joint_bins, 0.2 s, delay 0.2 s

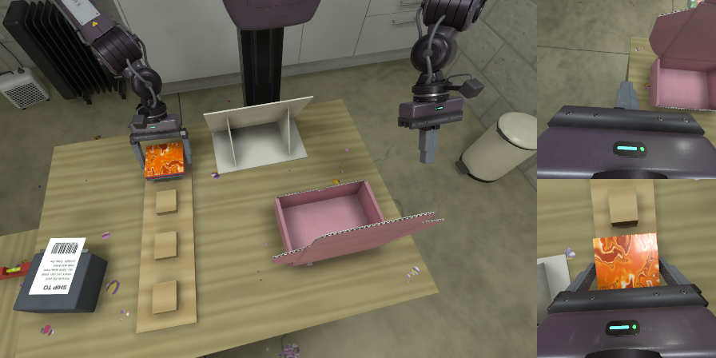R joints 106 96 -122 128 -54 -26 -63, 420 -370 40, 46 -4 -89, -7 -100 1, 110. L joints 112 48 -113 103 -57 -19 -39, 632 212 175, 64 0 -77, -1 -100 -1, 0. Torso joints 689. Base. Camera 889 -203 668, -49 12 -86, 22 97 1

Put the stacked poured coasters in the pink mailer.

128 128 128 128 128 128 128 197 128 128 128 128 128 128 128 0 128 128 128 128
